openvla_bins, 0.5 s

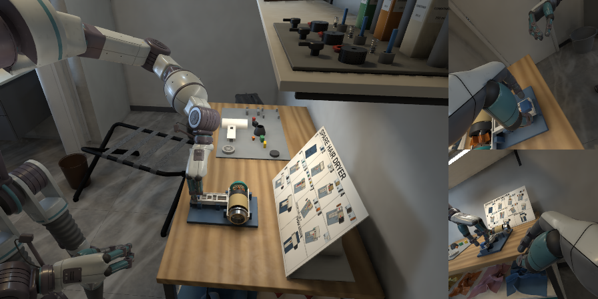R -283 279 765, 39 -1 92, 92 -2 -39, 6, tips 22 45 153, 30 71 155, 6 71 154. L -97 145 960, -2 83 55, 3 -55 83, 23, tips 21 -28 153, 23 -88 155, 9 -54 92. Base. Camera 728, 2 -83 -56

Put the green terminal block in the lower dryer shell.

128 128 128 128 128 128 14 128 128 128 128 128 128 128 128 128 129 119 123 128 128 127 50 128 128 128 128 128 128 128 128 128 128 128 128
